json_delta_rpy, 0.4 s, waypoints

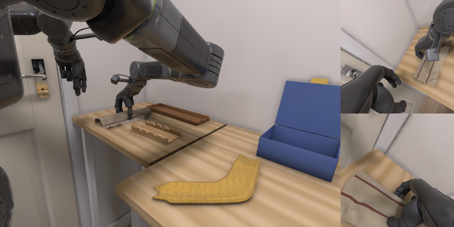R 560 -273 15, 0 0 -100, 84 54 0, 49, tips 15 14 124, 24 78 126, 6 77 125, -10 41 66, -21 39 59. L 428 -133 150, 0 0 -100, -100 -4 0, 38, tips 15 -21 124, 24 -74 126, 6 -73 126, -10 -40 66, -22 -39 59. Base. Camera -242 -285 273, 93 -22 -30, -22 -97 3

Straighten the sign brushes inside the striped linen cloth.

{"right": {"position": {"x": -6.3, "y": -4.1, "z": -2.8}, "rotation": {"roll": 0.0, "pitch": 0.1, "yaw": 0.0}, "grip": 0.31, "thumb": {"thumb_x": 0.1, "thumb_y": 5.0, "thumb_z": 0.0}, "index": {"index_x": 0.0, "index_y": -7.0, "index_z": 0.0}, "middle": {"middle_x": 0.0, "middle_y": -6.1, "middle_z": 0.1}, "ring": {"ring_x": 0.0, "ring_y": 0.0, "ring_z": 0.1}, "little": {"little_x": 0.2, "little_y": 0.0, "little_z": 0.0}}, "left": {"position": {"x": 0.1, "y": -0.1, "z": 0.2}, "thumb": {"thumb_x": -0.1, "thumb_y": -0.1, "thumb_z": 0.0}, "ring": {"ring_x": -0.1, "ring_y": -0.2, "ring_z": -0.4}, "little": {"little_x": 0.4, "little_y": 0.0, "little_z": -0.5}}}
